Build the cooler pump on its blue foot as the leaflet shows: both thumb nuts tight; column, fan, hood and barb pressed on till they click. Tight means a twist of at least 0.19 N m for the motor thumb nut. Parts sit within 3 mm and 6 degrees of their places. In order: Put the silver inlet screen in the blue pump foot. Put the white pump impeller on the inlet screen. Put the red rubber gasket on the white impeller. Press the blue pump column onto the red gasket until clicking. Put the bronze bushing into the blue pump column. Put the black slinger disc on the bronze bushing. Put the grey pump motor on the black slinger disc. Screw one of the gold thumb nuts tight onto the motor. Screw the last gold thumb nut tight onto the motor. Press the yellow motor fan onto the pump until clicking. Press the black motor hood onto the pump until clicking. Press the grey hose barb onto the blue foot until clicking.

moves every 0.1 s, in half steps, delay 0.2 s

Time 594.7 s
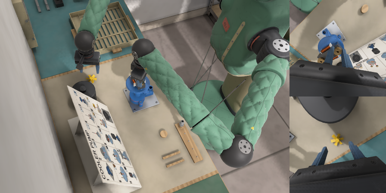C558 R447805481500600500400500505068e493712594 L508776446500600500451500413023e595752360

hold
L502498502500500500500
hold
hold
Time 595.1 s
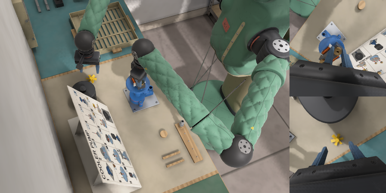C558 R447805481499600500400499505068e493712594 L508776446500600500446500416023e595752360

hold
L502496502500500500500
hold
hold
hold
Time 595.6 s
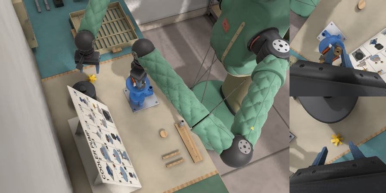C558 R447805481500600500400499505068e493712594 L508776446500600500445500416023e595752360

L502496502500492500514
L502496502498458502510
L500496500498422502500
L500498502500400500500e494494504
L500498504500392500500e494490504
